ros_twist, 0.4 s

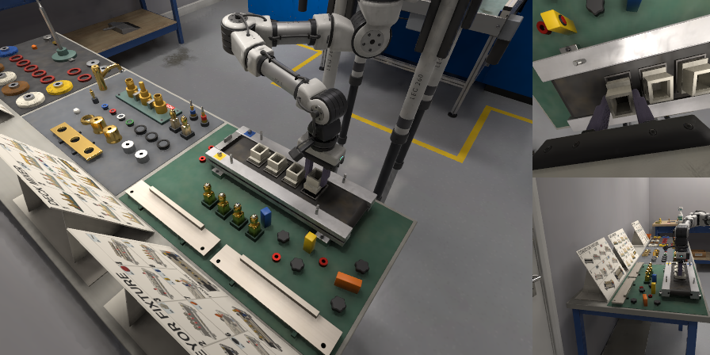R 585 76 103, 0 0 -100, -2 -100 0, 37. Base. Camera 1120 324 715, -54 -42 -73, -61 79 0

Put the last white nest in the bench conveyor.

twist: {linear: {x: 0.004, y: 0.000, z: -0.018}, angular: {x: 0.00, y: 0.00, z: 0.00}}
gripper: {position: 0.000}
cmd_vel: {linear: {x: 0.000, y: 0.000}, angular: {z: 0.000}}
